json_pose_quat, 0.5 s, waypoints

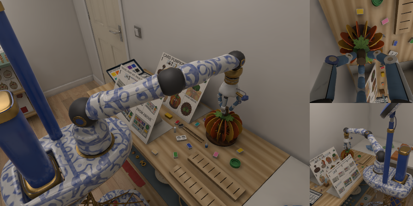R 642 -207 187, 0 0 -100, -76 65 0, 33, tips 0 -22 146, 22 12 147, -22 13 146. Base. Camera -58 -645 821, 45 66 -60, 80 -60 -6
{"arm": {"position": [0.642, -0.207, 0.187], "rotation": [0.001, 0.417, -0.909, -0.002], "gripper": 0.033, "thumb": [0.000, -0.022, 0.146], "index": [0.022, 0.012, 0.147], "middle": [-0.022, 0.013, 0.146]}, "base": [0.000, 0.000, 0.000]}

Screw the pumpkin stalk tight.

{"arm": {"gripper": 0.018, "thumb": [0.000, -0.019, 0.147], "index": [0.014, 0.008, 0.147], "middle": [-0.015, 0.008, 0.147]}}
